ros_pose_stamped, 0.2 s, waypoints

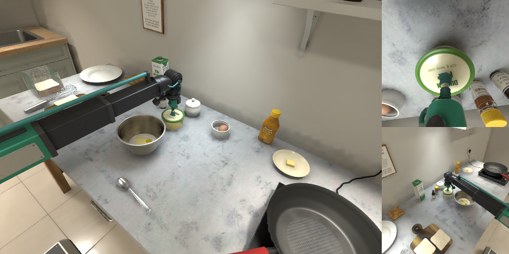R 890 -89 60, 0 0 -100, 0 100 0, 40. Camera 282 -612 650, 64 43 -64, 60 -80 6
pose: {position: {x: 0.8903, y: -0.0892, z: 0.0598}, orientation: {x: 0.000, y: 1.000, z: -0.001, w: 0.001}}
gripper: {position: 0.0400}

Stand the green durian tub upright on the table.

pose: {position: {x: 0.8889, y: -0.0891, z: 0.0847}, orientation: {x: 0.000, y: 1.000, z: -0.001, w: 0.001}}
